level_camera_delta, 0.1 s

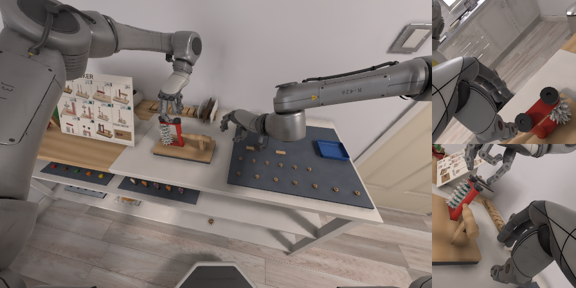R 53 397 440, -28 91 31, -62 -42 66, 40, tips 14 23 134, 26 79 135, 7 79 136, -11 43 71. L -157 336 479, -1 100 -6, 45 6 89, 44, tips 14 -21 134, 25 -81 135, 7 -81 135, -11 -44 71. Base. Head 0 46. Camera 531, 0 72 70, 100 0 0

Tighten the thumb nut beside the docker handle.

R500500500500500500501t500499500r500500500 L501501507499487501501t500500500i500500500m500500500r500500500 B500500500 E500500
